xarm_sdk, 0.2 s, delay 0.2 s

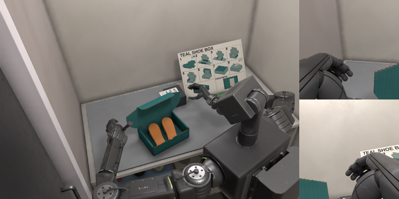R 557 -186 208, 75 55 -37, 66 -55 51, 44, tips 12 11 104, 18 68 105, 3 68 105, -10 68 102, -23 70 92. L 598 236 205, 34 -57 -75, -94 -26 -23, 44, tips 13 -11 104, 18 -67 106, 3 -67 105, -10 -68 103, -23 -69 92. Base. Camera -301 579 1203, 64 -38 -67, -57 -81 -9
right.set_servo_cartesian([557.3, -186.4, 208.3, 126.2, -50.6, 96.5])
right.set_gripper_position(463)
right.move_thumb(12.4, 11.3, 104.3)
right.move_index(17.8, 67.5, 105.1)
right.move_middle(3.4, 68.1, 105.2)
right.move_ring(-10.2, 68.2, 101.6)
right.move_little(-22.8, 69.6, 91.9)
left.set_servo_cartesian([597.5, 235.6, 204.6, -163.1, -38.3, -85.3])
left.set_gripper_position(460)
left.move_thumb(12.6, -11.1, 104.4)
left.move_index(18.1, -67.4, 105.5)
left.move_middle(3.1, -67.3, 105.4)
left.move_ring(-10.2, -68.4, 102.6)
left.move_little(-22.7, -69.3, 92.1)
base.move(0.0, 0.0, 0.0)

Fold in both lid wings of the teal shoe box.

right.set_servo_cartesian([583.5, -186.3, 205.6, 134.4, -54.9, 89.7])
right.move_thumb(12.5, 11.3, 104.3)
right.move_index(17.8, 67.4, 105.1)
right.move_middle(2.9, 67.8, 104.9)
left.set_servo_cartesian([614.1, 225.0, 203.9, -149.3, -49.3, -88.8])
left.set_gripper_position(457)
left.move_thumb(12.7, -11.4, 104.4)
left.move_index(18.0, -67.6, 105.5)
left.move_ring(-10.2, -68.5, 102.6)
left.move_little(-22.7, -69.4, 92.1)
